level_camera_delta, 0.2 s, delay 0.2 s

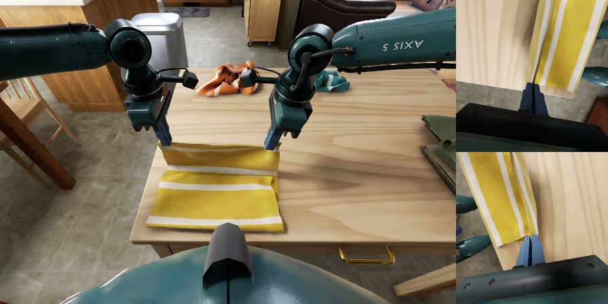R 94 350 343, -17 99 1, 6 0 100, 3. L -142 351 357, 8 100 -1, -5 0 -100, 3. Base. Head 0 48. Camera 1283, 0 74 67, 100 0 0

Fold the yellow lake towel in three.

R499498498500500500502 L500500498500500500497 B500500500 E500500
